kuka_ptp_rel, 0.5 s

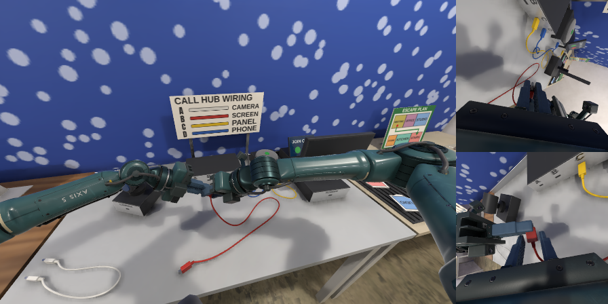R joints 88 46 -98 122 -122 41 87, 457 -31 139, 44 60 -67, 20 -79 -58, 30. L joints 75 38 -83 100 -75 39 -119, 482 -18 138, 12 -81 -57, 15 -55 82, 10. Torso joints 354. Base. Camera 117 -18 504, 83 -17 -53, -20 -98 0

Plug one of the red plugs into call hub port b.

R: GRIP(0.0)
L: GRIP(0.0)
